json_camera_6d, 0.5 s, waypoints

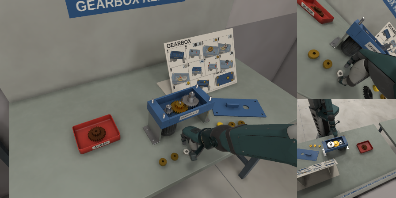R 152 190 770, -3 72 69, -37 -65 67, 21, tips 15 22 125, 15 73 126, 6 43 74. Base. Camera 699, 3 -73 -69
{"arm": {"position": [0.152, 0.190, 0.770], "rotation": [-0.929, 0.236, -0.284, -0.368, -0.647, 0.667], "gripper": 0.021, "thumb": [0.015, 0.022, 0.125], "index": [0.015, 0.073, 0.126], "middle": [0.006, 0.043, 0.074]}, "base": [0.000, 0.000, 0.000]}

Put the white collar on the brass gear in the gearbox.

{"arm": {"position": [0.152, 0.205, 0.784], "rotation": [-0.928, 0.235, -0.288, -0.371, -0.648, 0.665], "gripper": 0.022, "thumb": [0.015, 0.022, 0.125], "index": [0.015, 0.073, 0.126], "middle": [0.006, 0.044, 0.074]}, "base": [0.000, 0.000, 0.000]}
